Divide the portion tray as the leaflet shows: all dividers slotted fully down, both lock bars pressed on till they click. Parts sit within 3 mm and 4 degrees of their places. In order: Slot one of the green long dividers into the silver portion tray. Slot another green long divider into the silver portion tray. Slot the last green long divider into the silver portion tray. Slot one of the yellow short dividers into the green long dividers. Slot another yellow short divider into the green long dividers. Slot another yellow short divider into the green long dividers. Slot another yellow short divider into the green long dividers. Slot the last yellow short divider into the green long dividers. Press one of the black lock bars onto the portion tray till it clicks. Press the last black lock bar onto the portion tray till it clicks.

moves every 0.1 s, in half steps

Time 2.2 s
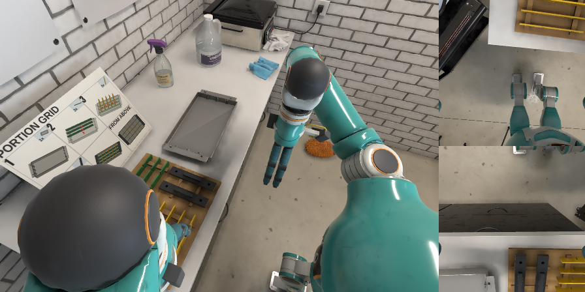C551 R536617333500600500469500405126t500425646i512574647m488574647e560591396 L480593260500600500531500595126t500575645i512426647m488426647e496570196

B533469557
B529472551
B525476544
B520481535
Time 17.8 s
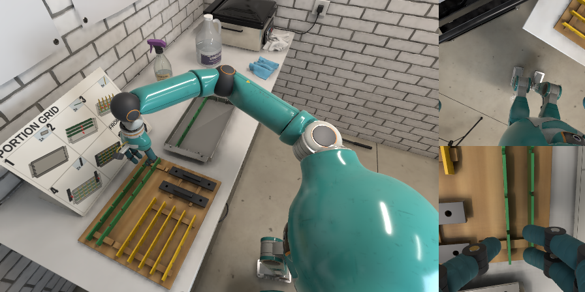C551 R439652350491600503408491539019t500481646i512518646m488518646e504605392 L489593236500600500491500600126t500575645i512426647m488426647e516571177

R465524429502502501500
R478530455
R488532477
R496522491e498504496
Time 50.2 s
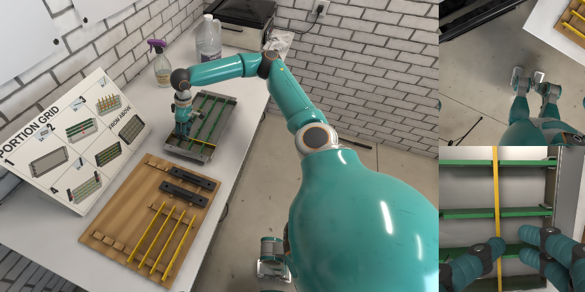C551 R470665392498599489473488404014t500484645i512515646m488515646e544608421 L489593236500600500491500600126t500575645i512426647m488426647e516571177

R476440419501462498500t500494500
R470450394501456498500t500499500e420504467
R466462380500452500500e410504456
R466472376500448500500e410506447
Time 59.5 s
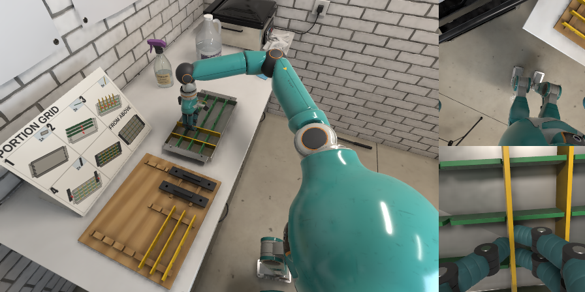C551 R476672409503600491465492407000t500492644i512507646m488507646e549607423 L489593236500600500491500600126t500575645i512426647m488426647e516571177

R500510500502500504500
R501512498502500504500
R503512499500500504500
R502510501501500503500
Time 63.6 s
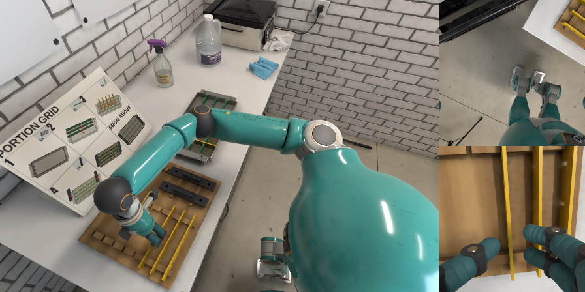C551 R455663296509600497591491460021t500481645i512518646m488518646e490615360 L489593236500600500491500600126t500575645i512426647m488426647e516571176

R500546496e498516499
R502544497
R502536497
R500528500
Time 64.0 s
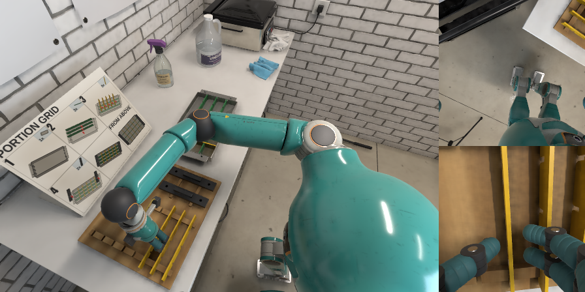C551 R456671295509600497591491461021t500481645i512518646m488518646e489619361 L489593236500600500491500600126t500575645i512426647m488426647e516571176

R499520502
R500510500
hold
hold
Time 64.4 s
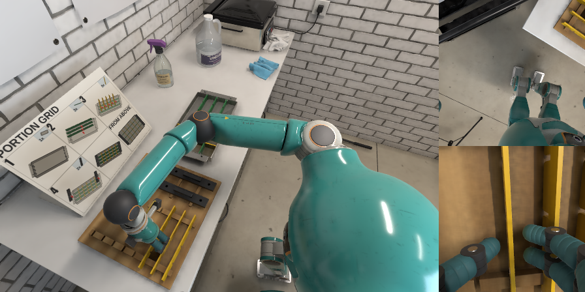C551 R456674295509600497591491461021t500481645i512518646m488518646e489621361 L489593236500600500491500600126t500575645i512426647m488426647e516571176

hold
Rt500504500i500495500m500495500
hold
Rt500504500i500495500
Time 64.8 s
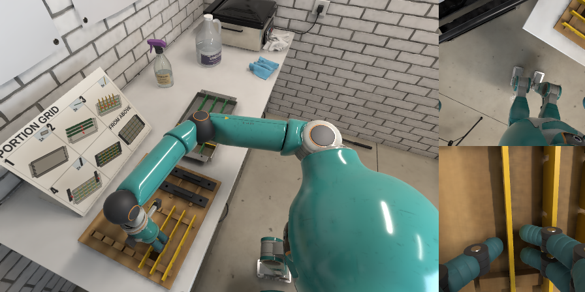C551 R456674295509600497591491461014t500484645i512514647m488514646e489621361 L489593236500600500491500600126t500575645i512426647m488426647e516571176

Rt500504500i500495500m500495500
Rt500504500i500495500m500495500
Rt500504500i500495500m500495500
Rt500504500i500495500m500495500
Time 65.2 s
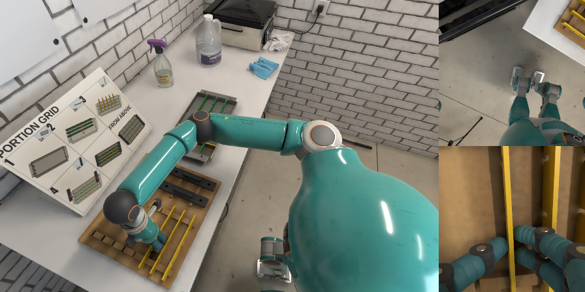C551 R456673295509600497591491461004t500488645i512509647m488509647e489621361 L489593236500600500491500600126t500575645i512426647m488426647e516571176

Rt500504500i500495500m500495500
Rt500499500i500499500m500499500
Rt500510495i500492496m500492496
Rt500521488i500484491m500484491
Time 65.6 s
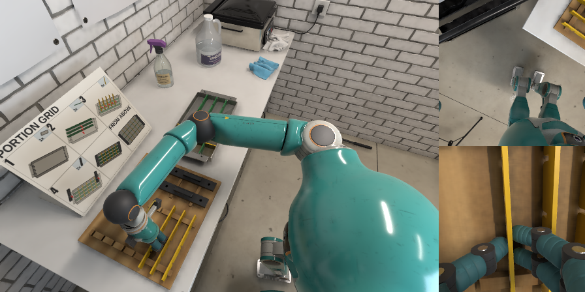C551 R456673295509600497591491461000t500490645i512506646m488506646e489621361 L489593236500600500491500600126t500575645i512426647m488426647e516571176

Rt500528482i500479487m500479488
R500494500t500527484i500480489m500480489
R500482500i500480489
R500468500
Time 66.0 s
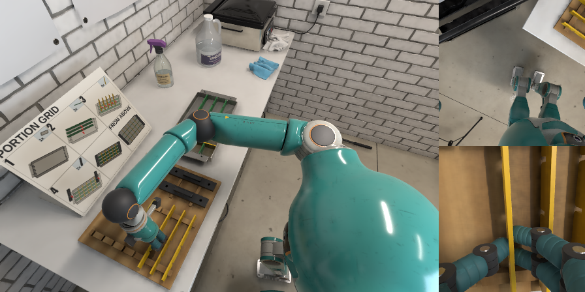C551 R456671295509600497591491461000t500491644i512506646m488506646e489620361 L489593236500600500491500600126t500575645i512426647m488426647e516571176

R499456502
R499454502
R500462500
R501476498
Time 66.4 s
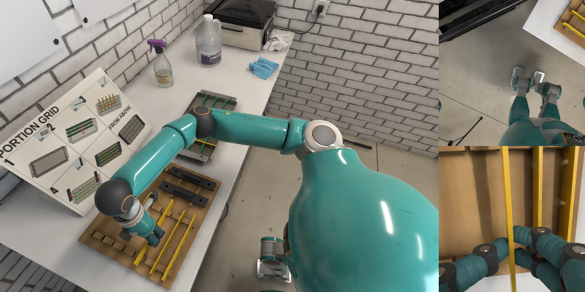C551 R456662295509600497591491461000t500491644i512506646m488506646e489615360 L489593236500600500491500600126t500575645i512426647m488426647e516571176

hold
R498498499
hold
hold
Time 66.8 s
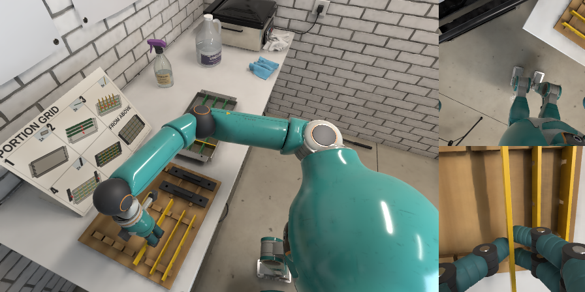C551 R455661295509600497591491461000t500491644i512506646m488506646e489615360 L489593236500600500491500600126t500575645i512426647m488426647e516571176

R504490516
R509478536500502500500
R515476562500512500500e517484561
R519480586500522500500
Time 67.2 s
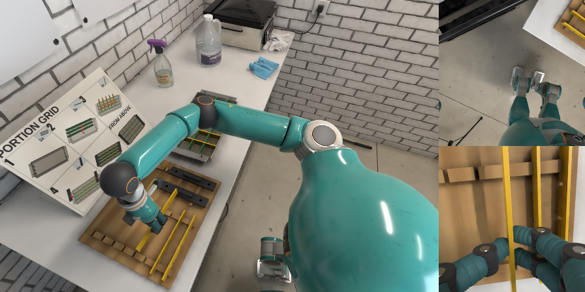C551 R458657305508600496589491455000t500491644i512506646m488506646e491613367 L489593236500600500491500600126t500575645i512426647m488426647e516571176

R526482610501532498500
R533484626501536498500
R533488633504542498500e567490611
R531492632502546497500e575488602
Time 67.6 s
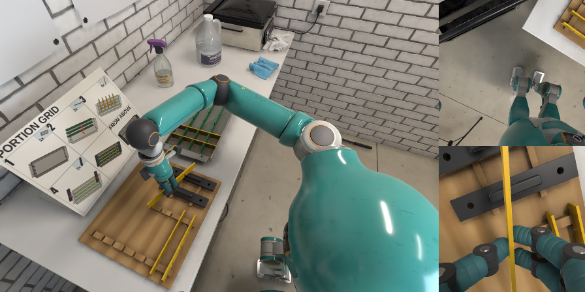C551 R464654333507600495572491431000t500491644i512506646m488506646e502611391 L489593236500600500491500600126t500575645i512426647m488426647e516571176

R530492634502548497500e583484595
R530494631502550497500
R531494629502552497500
R532494628502552497500
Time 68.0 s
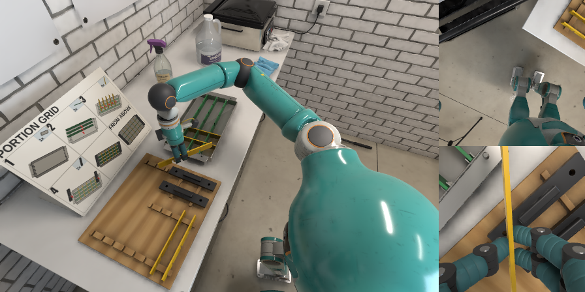C551 R471653362507600493540491409000t500491644i512506646m488506646e521608410 L489593236500600500491500600126t500575645i512426647m488426647e516571176

R530492631504552498500
R529492633502552497500
R527500632502550497500
R525508631502548497500
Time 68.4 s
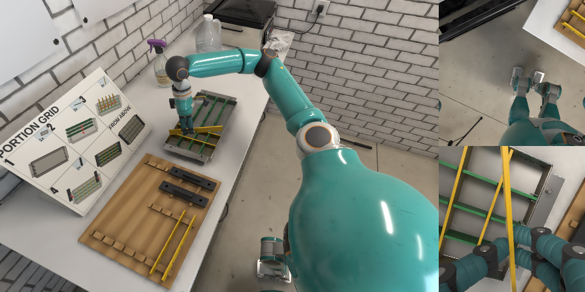C551 R476652391506599492502491400000t500491644i512506646m488506646e541605420 L489593236500600500491500600126t500575645i512426647m488426647e516571176

R523516627501546498500
R521522619501542498500
R519528602501538498500
R515536581501532498500
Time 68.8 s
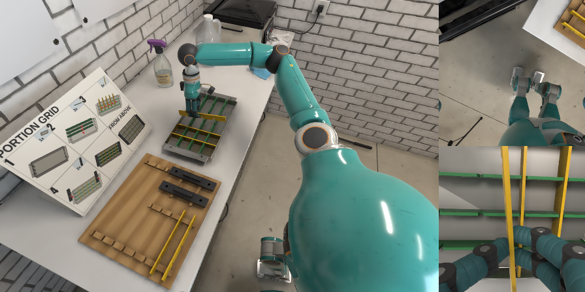C551 R481658415505599490471491405000t500491644i512506646m488506646e552604423 L489593236500600500491500600126t500575645i512426647m488426647e516571176

R509538552501520498500
R503534527501510498500
R501522510
hold
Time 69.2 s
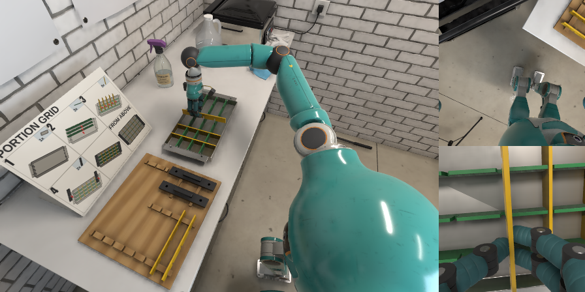C551 R481664420505599489465492407000t500491644i512506646m488506646e553604423 L489593236500600500491500600126t500575645i512426647m488426647e516571176

R500500500502500501500
hold
R500500500
R501504503499500502500
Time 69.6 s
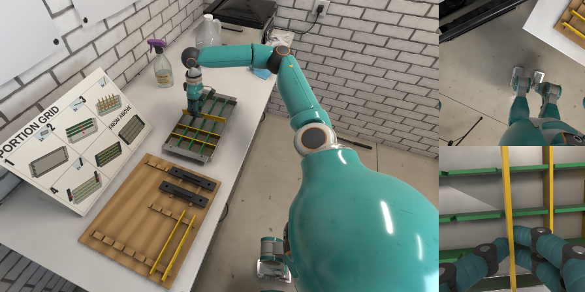C551 R481664420504599490465492407000t500491644i512506646m488506646e554604423 L489593236500600500491500600126t500575645i512426647m488426647e516571176

R501508505496500502500
R500508507496500502500
R501510505496500502500
R501510503
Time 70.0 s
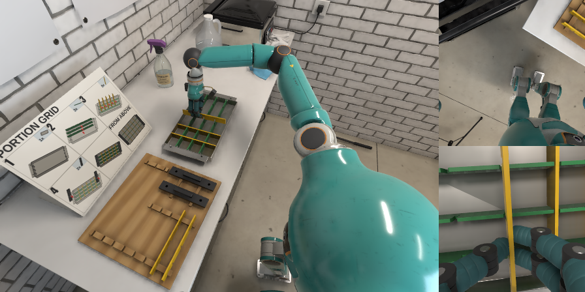C551 R482666422503599487465489407000t500491644i512506646m488506646e555604424 L489593236500600500491500600126t500575645i512426647m488426647e516571176

R500512500
R498512499
R500512500
R500512500
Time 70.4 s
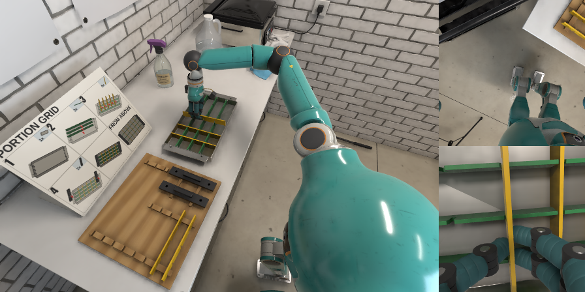C551 R481669422502599487465489407000t500491644i512506646m488506646e554605424 L489593236500600500491500600126t500575645i512426647m488426647e516571176

R497510501
R495508501
R495508501
R499510502501500503500
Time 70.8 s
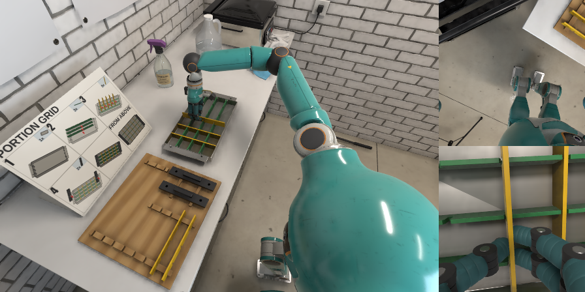C551 R481671422502599487465489407000t500491644i512506646m488506646e554606424 L489593236500600500491500600126t500575645i512426647m488426647e516571176

R500512500501500505500
R500512500501500505500
R500512500502500504500
R500510500502500504500
